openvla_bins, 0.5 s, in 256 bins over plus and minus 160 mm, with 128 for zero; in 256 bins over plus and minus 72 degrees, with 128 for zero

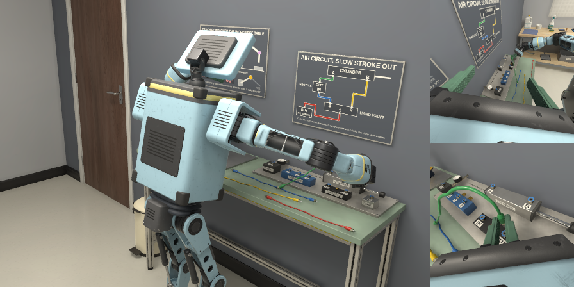R 601 163 1863, -3 19 98, 100 1 3, 12. L 57 -341 2082, 86 44 -26, -47 50 -73, 110. Base. Camera 812, 2 -95 -31

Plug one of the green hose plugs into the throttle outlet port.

126 141 123 130 128 129 0 128 128 128 128 128 128 255 128 128 128
